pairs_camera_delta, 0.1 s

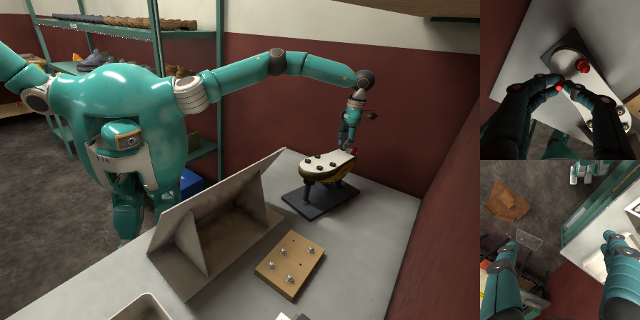R -677 -130 431, -4 86 51, 100 0 8, 126, tips 0 -75 146, 12 74 147, -12 74 147. L 399 -60 919, -4 86 51, -12 50 -86, 4, tips 0 13 143, 12 -9 144, -12 -9 144. Base. Camera 600, 4 -86 -51

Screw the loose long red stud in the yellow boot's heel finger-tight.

R: position x=+0 y=+0 z=+0 | L: position x=+0 y=-2 z=+2 rotation rx=-0.5 ry=+12.9 rz=+7.6 grip=-4 thumb thumb_x=+0 thumb_y=-19 thumb_z=-9 index index_x=+0 index_y=+12 index_z=-5 middle middle_x=+0 middle_y=+12 middle_z=-5 | base forward=+0 left=+0 turn_left=+0.0
